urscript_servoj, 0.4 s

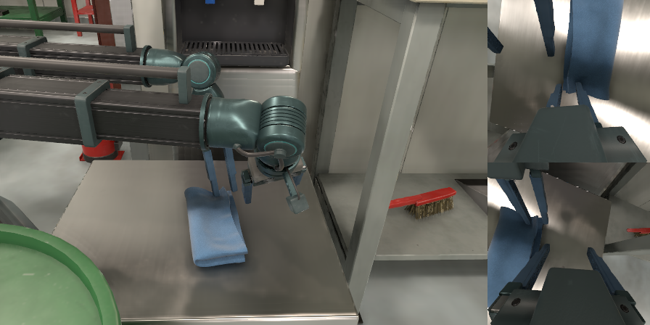R joints 54 127 129 33 -93 -112, 532 -618 488, 42 36 -83, 81 -56 16, 76. L joints -53 187 190 12 -78 -65, 511 -518 459, -3 -28 -96, -89 44 -10, 27. Torso joints 199. Camera 56 -971 909, 64 57 -52, 68 -74 3
servoj([0.9480, 0.127, 0.129, 0.5808, -1.6180, -1.9497]) # right
rq_move(13) # right
servoj([-0.9239, 0.187, 0.190, 0.2015, -1.3604, -1.1406]) # left
rq_move(169) # left
set_torso([0.199])

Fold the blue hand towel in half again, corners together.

servoj([0.9475, 0.127, 0.129, 0.5799, -1.6178, -1.9492]) # right
servoj([-0.9225, 0.188, 0.191, 0.1974, -1.3558, -1.1429]) # left
rq_move(144) # left
